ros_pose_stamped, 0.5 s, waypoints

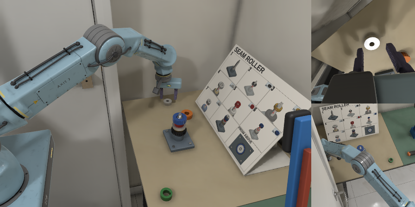R 635 363 41, 0 0 -100, 94 -34 0, 49. Base. Camera 384 -504 668, 20 78 -60, 97 -24 0
pose: {position: {x: 0.6352, y: 0.3630, z: 0.0407}, orientation: {x: -0.819, y: -0.573, z: 0.000, w: 0.002}}
gripper: {position: 0.0494}
base: {forward: 0.0000, left: 0.0000, turn_left: 0.000}

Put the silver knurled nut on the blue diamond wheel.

pose: {position: {x: 0.6382, y: 0.3637, z: 0.0170}, orientation: {x: -0.820, y: -0.573, z: -0.001, w: 0.002}}
base: {forward: 0.0000, left: -0.0001, turn_left: 0.000}
